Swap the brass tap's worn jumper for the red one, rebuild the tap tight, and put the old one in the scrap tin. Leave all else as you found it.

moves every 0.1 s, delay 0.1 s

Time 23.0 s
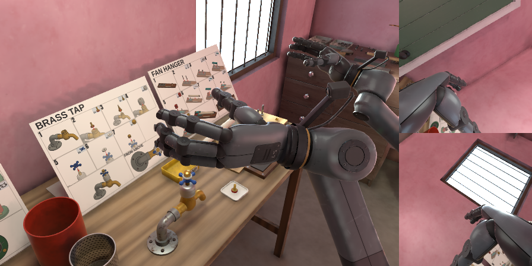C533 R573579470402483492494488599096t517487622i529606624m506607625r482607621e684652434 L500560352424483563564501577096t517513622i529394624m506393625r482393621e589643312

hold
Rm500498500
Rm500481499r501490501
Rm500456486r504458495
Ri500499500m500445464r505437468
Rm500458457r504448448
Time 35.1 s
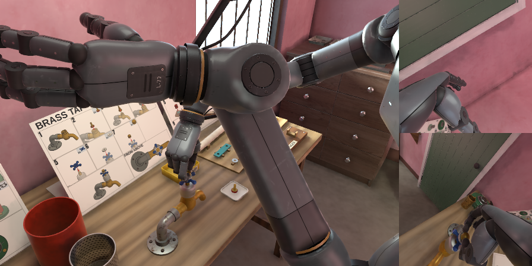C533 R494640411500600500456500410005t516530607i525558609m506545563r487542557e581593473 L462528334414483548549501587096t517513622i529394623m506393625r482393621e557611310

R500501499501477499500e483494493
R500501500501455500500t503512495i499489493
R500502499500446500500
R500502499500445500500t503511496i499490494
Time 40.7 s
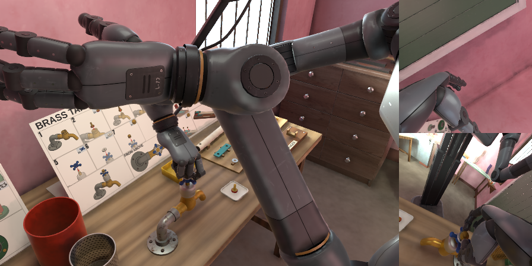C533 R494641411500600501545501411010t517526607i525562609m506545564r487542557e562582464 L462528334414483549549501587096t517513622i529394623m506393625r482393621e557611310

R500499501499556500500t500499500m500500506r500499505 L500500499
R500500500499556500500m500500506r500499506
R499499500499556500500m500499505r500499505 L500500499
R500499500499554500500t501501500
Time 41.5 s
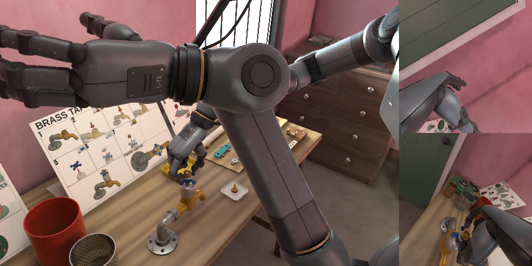C533 R494641412501600500409501460015t518524608i526568609m506544575r487540567e589599473 L462528334414483549549501587096t517513622i529394623m506393625r482393621e557611310

R500500500500557500500t500504500i500495500
R500500501500557500500t500505500 L500500500
R500500500501557500500i500494499
R501500500501557500500i500494499e477513449
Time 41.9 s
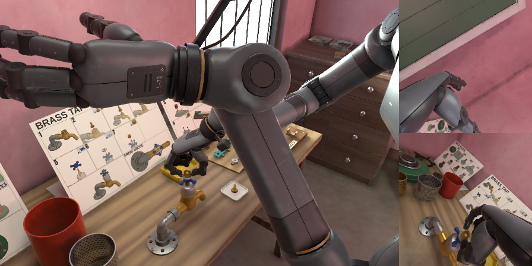C533 R494641412501600498408501540009t518528608i525564609m506544575r487540567e587611454 L462528334414483548549501587096t517513622i529394623m506393625r482393621e557611310

R501499499502548500500i500495500
R500499499502526500500t500497500i500495500
Rt500500499i500498499
Rt501504498i500496497m500500497r500500497
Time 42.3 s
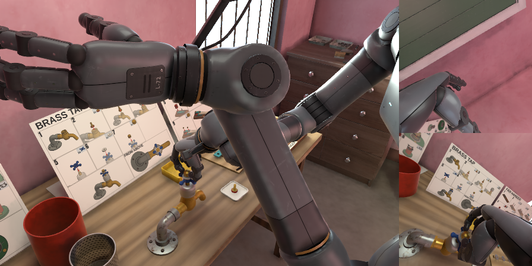C533 R494640412500600499442500581006t517529608i525560610m506544575r487540567e581612443 L462528333414483548549501587096t517513622i529394623m506393625r482393621e557611310

Rt501508497i499493495
R501499500500492500500m500500497r500500497
R500499500500471500500t500508497i499490495m500500497r500500497
R500499500500453500500m500500497r500500497e519491545
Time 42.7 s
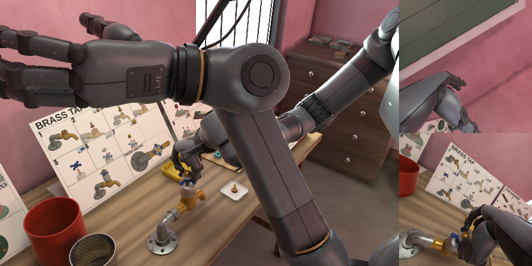C533 R494641412500600500439500579005t518530607i525559609m506544572r487540564e582612444 L462528334414483548549501587096t517513622i529394623m506393625r482393621e557611310

R500499500500446501500t501507498i499491496m500500497r500500497
R500499500500444501500t502508497i499490495m500500497r500500497
R500499500500444500500m500500497
R500500499499445500500m500500497r500501497e502468541
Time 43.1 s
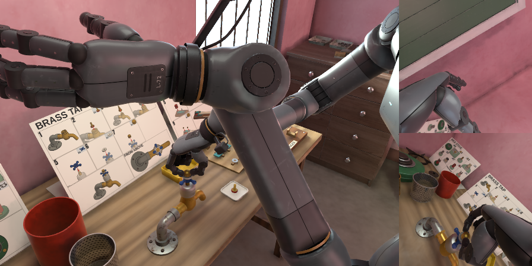C533 R494640412500600501400500505005t517530607i525559609m506544568r487540560e589604467 L462528334414483549549501587096t517513622i529394623m506393625r482393621e557611310

R500500499499445500500m500500497
R500500499499445500500
R500500500500446500500m500501498r500501499
R500501500500447500500e472474501
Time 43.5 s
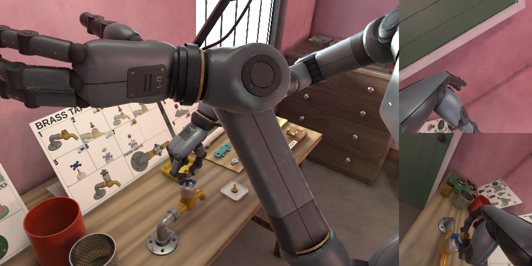C533 R494640411500600501428501430005t516530607i525559609m506544564r487541557e582588479 L462528334414483549549501587096t517513622i529394623m506393625r482393621e557611310

R500501500500447500500
R500501499499445500500
R500501499499444499500
R500501499500444499500
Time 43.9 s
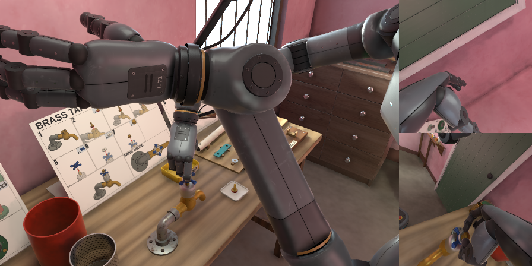C533 R494640411499600500500500400005t517530607i525559609m506545563r487542557e568582471 L463527334414483548549501587096t517513622i529394623m506393625r482393621e557611310

R500501498500444499500
R501501498501444500500t501506498i499494496
R501501498501444500500t500501499i500498499
R501501499501458499500t500499500i500501500
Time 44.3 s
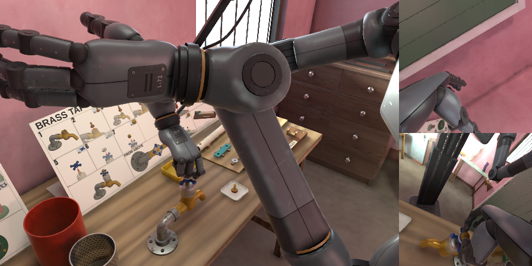C533 R494640411499600500574501432005t517530607i525559609m506545563r487542557e553577453 L462528334414483548549501587096t517513622i529394623m506393625r482393621e557611310

R500501498501499499500i500502500
R499501498500536499500t499497500i500502500e516507526
R500500501500553500500t499497500i500503500
R500499503500556500500t500493500i501508500m500499503r500499502
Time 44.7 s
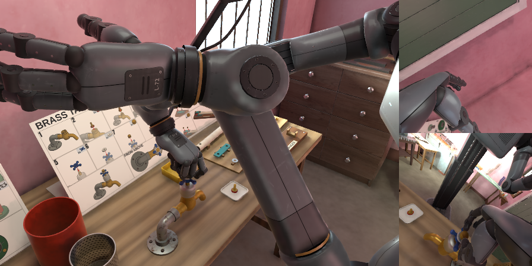C533 R494640410500600500573500431008t517528607i525561609m506545563r487542557e554578455 L462528333414483548549501587096t517513622i529394623m506393625r482393621e557611310

R500499502499556500500i501507500m500500506r500499505
R500499501499556500500t501498501m500500506r500499505
R500499500499554500500t500502501i500501500m500500506r500499506
R500499500499553500500m500500505r500499505
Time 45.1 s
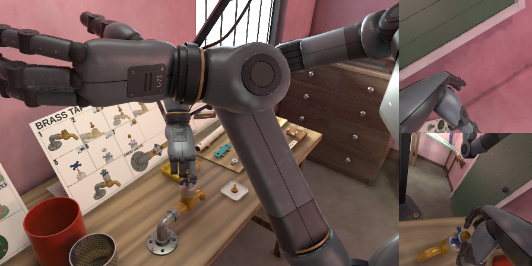C533 R494640411500600501489501401017t517522607i526568609m506545569r487541561e574584475 L462528334414483549549501587096t517513622i529394623m506393625r482393621e557611310

R500500500499553500500t500502500m500499505r500500504e536520510
R500499500499553501500
R500499500500554501500r500500501e527534488
R500499500500556501500
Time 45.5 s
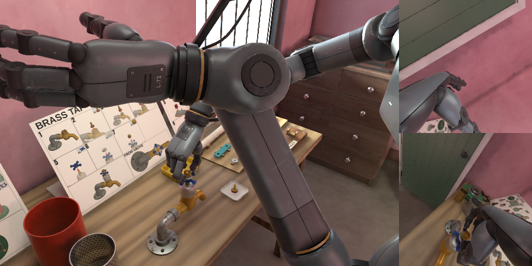C533 R494640412501600500429501430015t517525608i526568609m506544575r487540566e584590478 L462527334414483549549501587096t517513622i529394623m506393625r482393621e557611310

R499500500500556501500
R499500501500556500500t500502500i500497500
R500500501501556500500t500504500i499495500
R501500500501556500500t500504500i499495500e484521454
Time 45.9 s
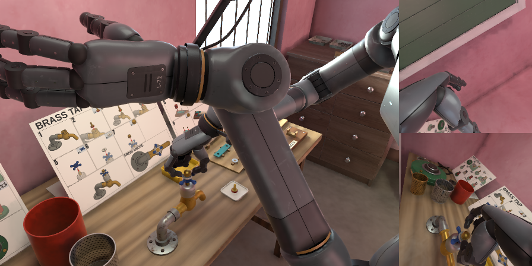C533 R494640412501600499400501505014t517525608i526567609m506544575r487540566e590605466 L462528334414483548549501587096t517513622i529394623m506393625r482393621e557611310

R501500500501557500500t500503500i499495500
R501500500502553499500t500502500i499495500
R501499499502533499500t500498500i499495500
R501499499502512500500t500497500i499495500
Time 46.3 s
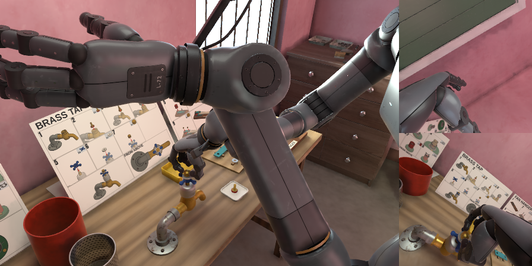C533 R495640412500600499439501579006t517529608i525560609m506544575r487540566e582613443 L462528334414483548549501587096t517513622i529394623m506393625r482393621e557611310

Rt501501499i500498498
R501500500t501506498i500495496m500500497r500500498
Rt501509497i499493495r500500497
R501499499500496500500t501508497m500500497
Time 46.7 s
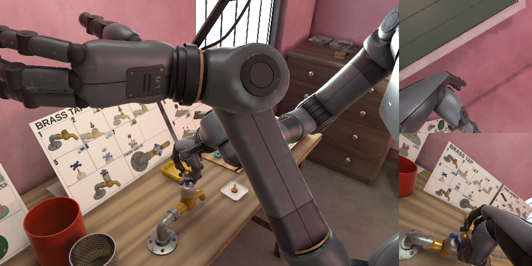C533 R495640412500600500443500582005t518529607i525559609m506544573r487540565e581613442 L462528334414483549549501587096t517513622i529394623m506393625r482393621e557611310

R500499499500477500500i499492496m500500497r500500497e508497524
R499499499500457500500t501507497i499491495m500500497r500500497
R500499500500447500500t501507497i499490495m500500497
R500499500499445500500t501508497m500500497r500500497e518482548
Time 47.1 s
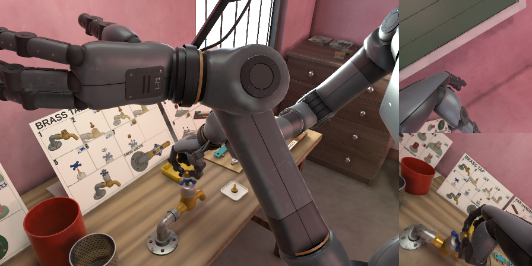C533 R494640412500600500414500551004t517531607i525559609m506544570r487540562e587610456 L462528334414483549549501587096t517513622i529394623m506393625r482393621e557612310

R500500499499445500500m500500497
R500500499500444501500
R500500499499444501500m500500497r500501498
R500500499499445500500
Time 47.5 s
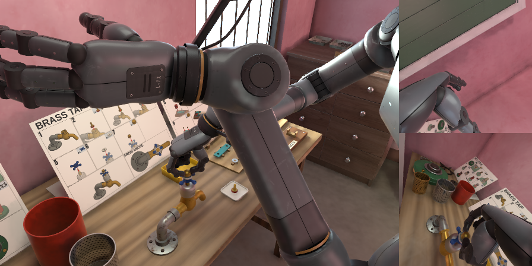C533 R494640412500600501405500470004t516531607i525559609m506544566r487540559e589598474 L462528334414483549549501587096t517513622i529394623m506393625r482393621e557611310

R500500499500446500500
R500501499500448500500t503508497m500501499r500501499
R500501499500447499500
R501501499500446499500
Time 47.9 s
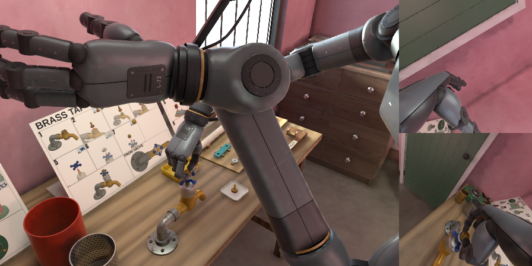C533 R494640411500600501454501411004t516531607i525558609m506544564r487542557e577585477 L462528334414483548549501587096t517513622i529394623m506393625r482393621e557611310

R501501498499444499500
R501501498499444499500
R501501498500444500500
R502501498501444500500t501507498i499492496r500501499
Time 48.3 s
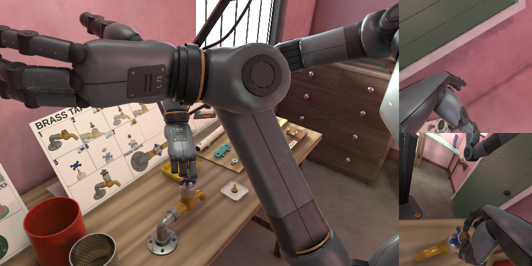C533 R494640411499600499534500406005t517530607i525558609m506545564r487542557e561580464 L462528334414483548549501587096t517513622i529394623m506393625r482393621e557611310

R502501499501444499500t500503499i500497498r500501500
R502501499501450499500t500499500i500501500r500499500
R501501499501486499500i500502500r500499501
R500501499501528499500t500498500i500502500
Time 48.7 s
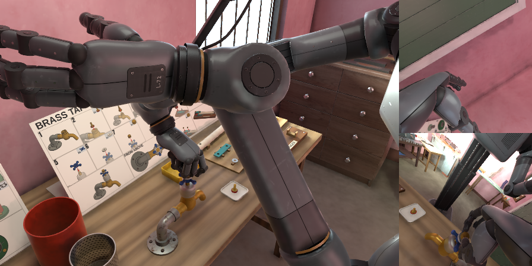C533 R494640410500600499588500453006t518529607i525559609m506545564r487542557e551577450 L462528334414483548549501587096t517513622i529394623m506393625r482393621e557611310

R500501501501550500500t499497500i500502500e526511538
R500500502500556500500t499494501i500506500m500500501r500500501
R500499502499556500500t500494500i501507500m500499505r500499504
R500499501499556500500t501497500m500498507r500499505
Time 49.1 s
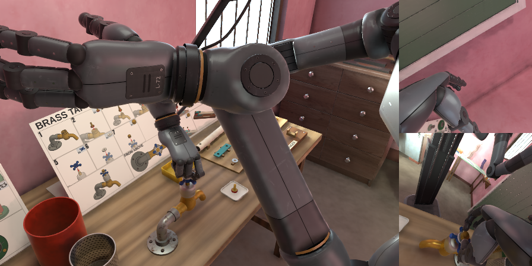C533 R494640411500600501536501407013t517525607i525564609m506545564r487542558e564582467 L462528334414483549549501587096t517513622i529394623m506393625r482393621e557611310

R499499500500555500500t500501500m500499507r500499506
R499500501500554500500m500500506r500499505
R500500501499553500500t500502500m500501504r500500504e537518514
R501499501498553501500e535528502
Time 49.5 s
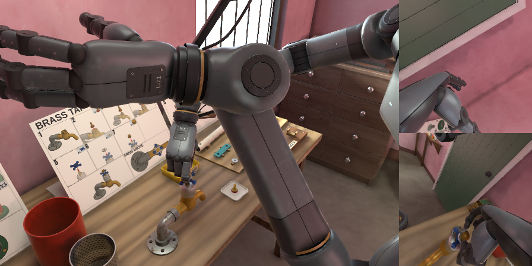C533 R494640411501600502457502410015t517524607i526567609m506543573r487540565e580587478 L462528334414483549549501587096t517513622i529394623m506393625r482393621e557611310

R500499500499554501500r500500501
R500499500500555501500
R500499500500556501500
R500499500500557500500i500499500
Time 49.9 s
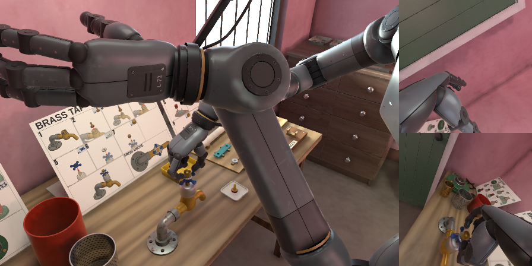C533 R494640412501600500409501458014t517525607i526568609m506544574r487540566e588597474 L462527334414483549549501587096t517513622i529394623m506393625r482393621e557611310

R500500501501557500500t500504500i499495500
R500500501501556500500
R501500500501557500500t500504500i499495500
R501500500502556500500i499495500e476510449
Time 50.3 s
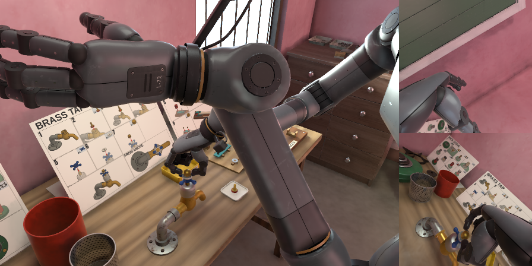C533 R494640412501600498412501548009t517528607i525563609m506544574r487540566e586612451 L462528334414483548549501587096t517513622i529394623m506393625r482393621e557611310

R501500499502540500500t500502500i499495500
R500499499502518500500t500500501i499495500
Rt500500499i500498498
Rt501504498i500495496m500500498r500500498
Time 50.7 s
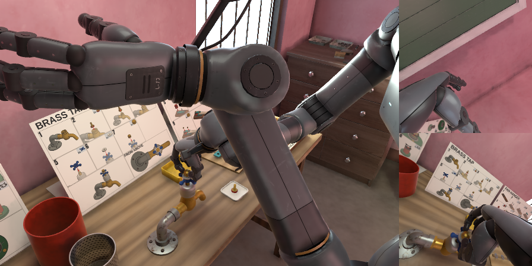C533 R494640412500600500443500582006t517529608i525560610m506544574r487540566e582613442 L462528333414483548549501587096t517513622i529394623m506393625r482393621e557611310

R501500500500499500500t501508497i499492495m500500497r500500497
R500499500500483500500
R500499500500462500500i499492497m500500497r500500497
R500499500500449501500t501504499i499494498m500500497r500500497e520489549
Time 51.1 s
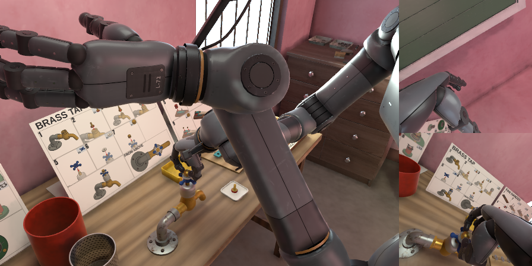C533 R494640412501600500430500571005t517530607i525559609m506544572r487540564e584612449 L462528333414483548549501587096t517513622i529394623m506393625r482393621e557611310

R500500500499445501500t502505498i500493497m500500497
R500500499499444500500t502506498i500492496m500500497r500500497
R500500498500444500500t501507497i499491495m500500497
R500500498500445500500t501508497m500500497r500501497
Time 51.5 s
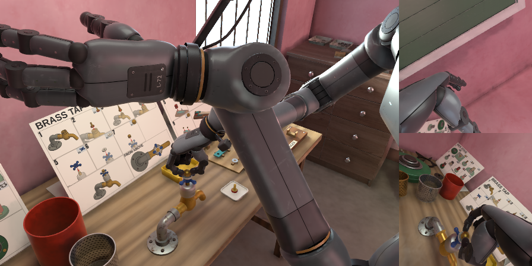C533 R494640412500600500400500497005t517531607i525559610m506544568r487540560e590603469 L462528334414483549549501587096t517513622i529394623m506393625r482393621e557611310

R501500498499445500500m500500497
R501500499499446500500r500501498
R500501499499447500500m500501498r500501499
R500501499500447500500
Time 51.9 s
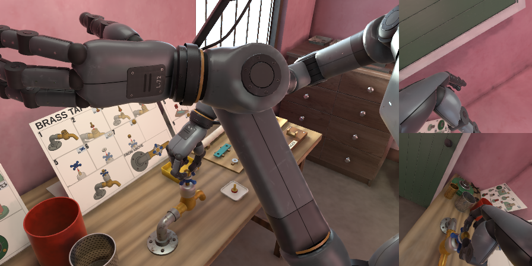C533 R494640411500600501427501432004t516531607i525559609m506544565r487541558e585591477 L462528334414483549549501587096t517513622i529394623m506393625r482393621e557611310

R501501499500445500500
R501501498500444499500
R501501498500444499500
R501501498500444499500
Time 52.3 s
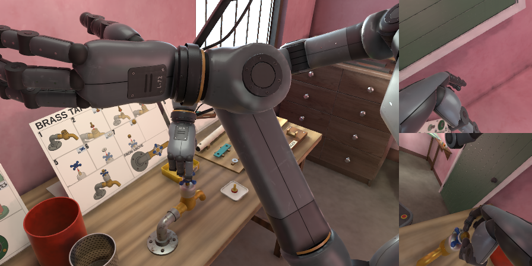C533 R494640411499600501498501400005t516531607i525559609m506545563r487542557e570583473 L462528334414483548549501587096t517513622i529394623m506393625r482393621e557611310

R501501498500445499500r500501499
R502501498500445500500t501504499i500496498
R502502499501445500500t499500500i500501500r500499500
R501501499501473499500t500499500r500499501
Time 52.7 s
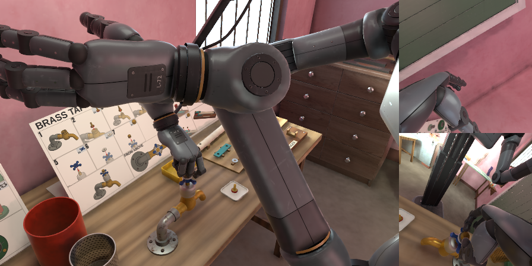C533 R494640411499600499572500431005t517530607i525559609m506545563r486543556e555578456 L462528334414483548549501587096t517513622i529394623m506393625r482393621e557611310

R500501498501517499500t500498500i500502500
R500501500501546500500t499497500i500503500e522511534
R500500502500555499500t499496500i500504500
R500499503500557499500t501494500i501507500m500499505r500499504
